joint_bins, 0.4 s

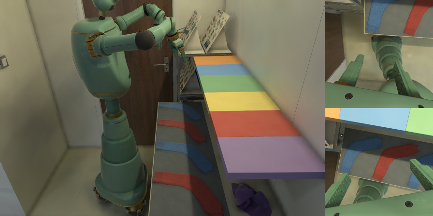R joints 103 35 -91 106 115 -96 79, 477 -105 1333, 32 13 -94, 37 -93 0, 110. L joints 114 38 -99 119 142 -104 101, 351 138 1334, 0 0 -100, -19 -98 0, 55. Torso joints 569. Base. Camera 374 -1508 1767, -1 87 -49, 100 -1 -3

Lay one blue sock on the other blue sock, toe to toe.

128 128 128 129 128 128 129 255 128 128 128 129 128 128 129 128 128 144 178 124
